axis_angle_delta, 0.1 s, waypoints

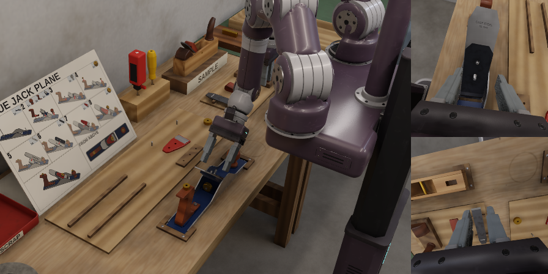R 319 -257 1016, 0 0 -100, 0 100 0, 28. L 288 101 928, 1 69 -73, 100 -1 0, 60. Base. Camera -217 1101 1836, 38 -71 -59, -86 -51 5

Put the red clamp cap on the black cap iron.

right position: 0.0 0.0 0.0
left position: 10.6 -4.8 -0.9; rotation: -0.98 0.12 -0.18 25.3
base: 0.0 0.0 0.0
